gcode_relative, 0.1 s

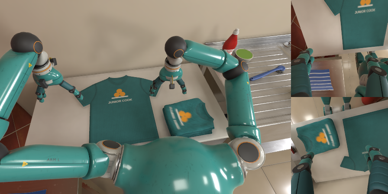R 371 4 260, 0 0 -100, 0 100 0, 126, tips 0 -75 146, 12 74 147, -12 74 147. L 296 430 322, 0 0 -100, 0 -100 0, 126, tips 0 75 145, 12 -74 147, -12 -74 147. Base. Camera -98 110 842, 60 -1 -80, -1 -100 0

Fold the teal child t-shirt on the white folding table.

M100 (base) 1.1 13.2 -0.1
